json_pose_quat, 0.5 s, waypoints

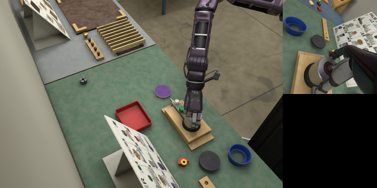R 447 -191 100, 0 -1 -100, 57 82 0, 81, tips 13 -8 104, 20 87 105, 5 86 105, -8 34 55, -18 33 49. Base. Camera 873 152 861, -31 -54 -78, -87 50 0
{"arm": {"position": [0.447, -0.191, 0.100], "rotation": [0.001, 0.297, 0.955, -0.003], "gripper": 0.081, "thumb": [0.013, -0.008, 0.104], "index": [0.020, 0.087, 0.105], "middle": [0.005, 0.086, 0.105], "ring": [-0.008, 0.034, 0.055], "little": [-0.018, 0.033, 0.049]}, "base": [0.000, 0.000, 0.000]}

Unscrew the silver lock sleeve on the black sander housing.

{"arm": {"position": [0.445, -0.190, 0.099], "rotation": [-0.005, 0.456, 0.890, 0.000], "little": [-0.018, 0.033, 0.050]}}
